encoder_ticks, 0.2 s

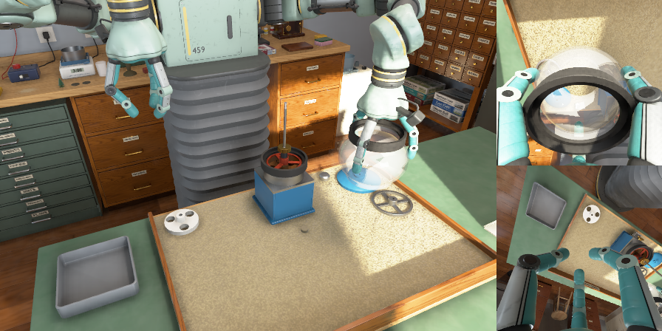R joints 111 41 -90 95 -119 128 98, 498 -222 1137, 0 0 -100, -5 100 0, 36, tips 0 -26 147, 22 13 147, -22 13 147. L joints 101 32 -104 77 -110 101 -47, 586 212 995, -1 0 -100, 50 -86 0, 131, tips 0 76 148, 63 -37 147, -62 -37 147. Torso joints 380. Base. Camera 1120 -246 1393, -80 26 -55, 33 94 -3
3306,2509,1029,3130,697,3502,3160,36,0,-26,147,22,13,147,-22,13,147,3196,2408,863,2929,794,3198,1512,131,0,76,148,63,-37,147,-62,-37,147,380,0,0,2048

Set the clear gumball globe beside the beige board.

3306,2509,1029,3129,697,3503,3159,36,0,-26,147,23,13,147,-23,13,147,3100,2410,877,2927,755,3123,1553,116,0,59,151,12,-17,143,-12,-18,143,380,0,0,2048
